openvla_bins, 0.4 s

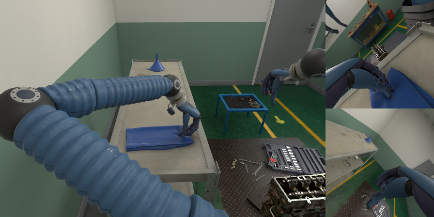R 439 -47 843, -2 74 67, -13 -67 73, 48, tips 15 10 144, 23 73 142, 6 73 142, -10 73 137. L 101 108 887, -11 86 50, -99 -5 -13, 12, tips 14 -15 144, 23 -43 142, 6 -42 143, -10 -42 138. Camera 1616, 0 -86 -52

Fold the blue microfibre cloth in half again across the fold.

128 128 128 128 128 128 104 128 128 128 128 128 128 128 128 128 128 128 128 127 126 126 128 128 128 0 128 118 128 127 132 126 127 130 126 128 128 128
